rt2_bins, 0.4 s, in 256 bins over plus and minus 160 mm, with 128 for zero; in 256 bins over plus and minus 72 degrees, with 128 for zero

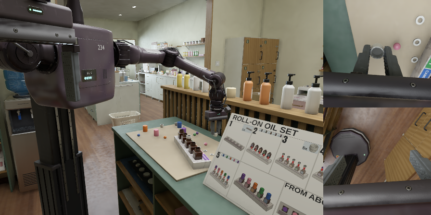R 402 -400 426, 0 0 -100, 0 -100 0, 110. L 470 514 88, 1 1 -100, -72 -69 -1, 23. Base. Camera 666 -571 478, -42 88 -23, 90 43 -1

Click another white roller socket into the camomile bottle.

0 128 128 128 128 128 128 0 63 112 148 128 128 128 224 128 128 128
